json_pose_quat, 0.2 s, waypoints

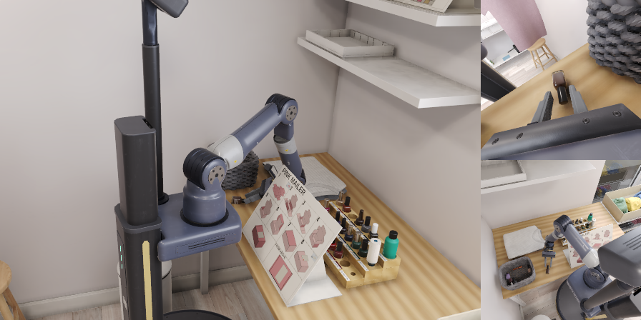R 351 228 29, -71 46 -53, 55 84 0, 34. Base. Camera -482 -1271 1034, 42 80 -44, 89 -45 4
{"arm": {"position": [0.351, 0.228, 0.029], "rotation": [0.465, -0.248, -0.838, -0.139], "gripper": 0.034}, "base": [0.000, 0.000, 0.000]}

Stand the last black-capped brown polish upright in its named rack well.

{"arm": {"position": [0.349, 0.229, 0.028]}}
